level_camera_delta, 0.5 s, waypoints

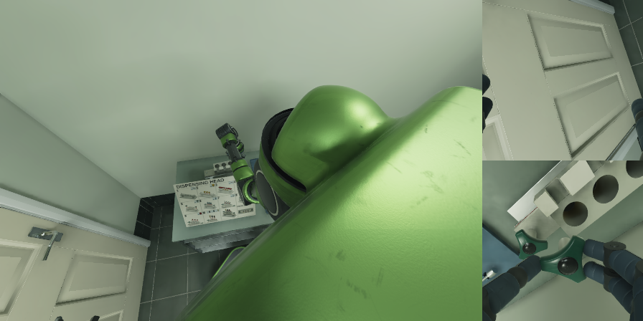R -36 825 610, -9 98 17, -94 -14 32, 37, tips 0 -27 145, 12 26 147, -12 27 146. L -570 805 -163, -65 71 28, 65 71 -27, 126, tips 0 75 145, 12 -74 147, -12 -74 147. Base. Head -52 55. Camera 1014, 0 82 57, 100 0 0

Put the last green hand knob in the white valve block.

R411508520511568517485t500515496i500487496m500489497 L500500500 B500500500 E500500
